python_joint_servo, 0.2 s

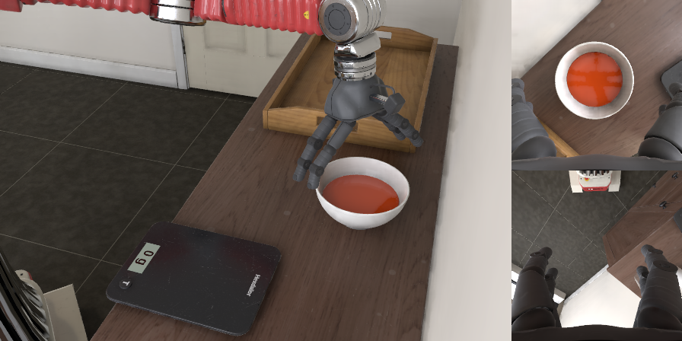R joints 94 6 -64 74 82 -115 -24, 544 7 274, 0 0 -100, 0 100 0, 126, tips 18 -74 147, 18 74 147, -18 74 147, -18 -74 147. L joints 55 70 -33 55 -108 87 -108, 499 728 104, 21 2 -98, 9 -100 0, 126, tips 18 101 127, 18 -102 129, -18 -102 129, -18 102 129. Torso joints 399. Camera 1051 297 618, -73 33 -60, 43 90 -3
right.servo_j([1.641, 0.108, -1.110, 1.297, 1.429, -2.010, -0.416])
right.gripper.move(0.126)
right.move_thumb(0.018, -0.074, 0.147)
right.move_index(0.018, 0.074, 0.147)
right.move_middle(-0.018, 0.074, 0.147)
right.move_ring(-0.018, -0.074, 0.147)
left.servo_j([0.960, 1.223, -0.567, 0.959, -1.882, 1.514, -1.884])
left.gripper.move(0.126)
left.move_thumb(0.018, 0.101, 0.127)
left.move_index(0.018, -0.102, 0.129)
left.move_middle(-0.018, -0.102, 0.129)
left.move_ring(-0.018, 0.102, 0.129)
torso.move(0.399)

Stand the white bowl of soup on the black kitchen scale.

left.servo_j([0.958, 1.224, -0.567, 0.963, -1.881, 1.514, -1.881])
left.move_index(0.018, -0.103, 0.129)
left.move_middle(-0.018, -0.103, 0.129)
left.move_ring(-0.018, 0.103, 0.129)
